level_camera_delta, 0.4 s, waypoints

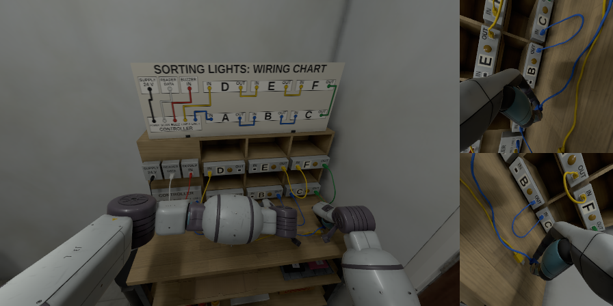R 423 636 503, 40 90 16, -26 -6 96, 4, tips 20 40 153, 24 72 155, 9 56 79. L 106 626 530, -56 79 27, -36 7 -93, 2, tips 20 -42 153, 24 -73 155, 9 -56 79. Base. Head 0 29. Camera 695, 0 48 88, 100 0 0

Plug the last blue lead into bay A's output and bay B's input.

R466495483499503500497t502507498i501494498m500500500 L486498516499525500498t502487497i502513496 B500500500
